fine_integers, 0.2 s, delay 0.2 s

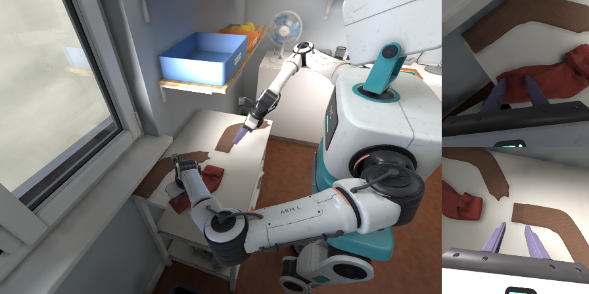R 468 -211 883, 47 0 -88, 1 -100 1, 50. L 605 133 802, 32 -18 -93, -49 -87 0, 51. Base. Camera 254 578 1545, 27 -70 -66, -94 -34 -2
46800,-21057,88343,30440,211,7568,5041,60474,13265,80168,28946,-7595,5549,5080,0,0,0

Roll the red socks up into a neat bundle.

46802,-21052,88337,30441,212,7566,5041,60479,13257,79599,28950,-7593,5544,5085,-1,0,4
